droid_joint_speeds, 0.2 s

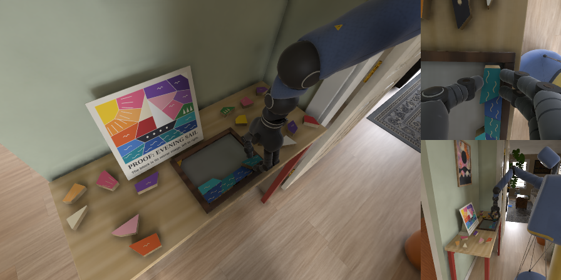R joints 115 22 -128 121 -54 7 -16, 614 -62 48, -2 1 -100, -94 -34 1, 24, tips 0 -23 176, 15 23 178, -15 24 178. Torso joints 680. Base. Camera 308 216 629, 57 -21 -80, -26 -96 7

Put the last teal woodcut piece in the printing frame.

[-0.03, -0.01, -0.01, 0.00, 0.01, -0.03, 0.00, 0.93, 0.000, 0.000, 0.000, 0.000, 0.000, 0.000, 0.000, 0.000, 0.000, 0.000, 0.000, 0.000, 0.00]
